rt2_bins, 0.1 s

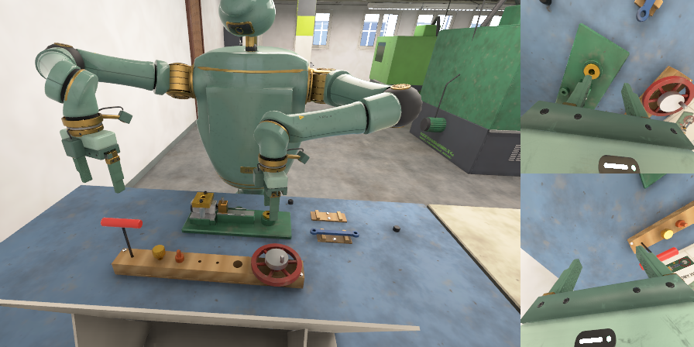R 471 -302 180, 0 0 -100, 34 94 0, 98. L 405 86 84, 0 0 -100, 97 26 0, 55. Base. Camera 953 88 473, -88 -5 -46, -7 100 2

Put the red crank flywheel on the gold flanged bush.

0 128 128 128 128 128 128 28 145 130 133 128 128 163 113 128 128 128
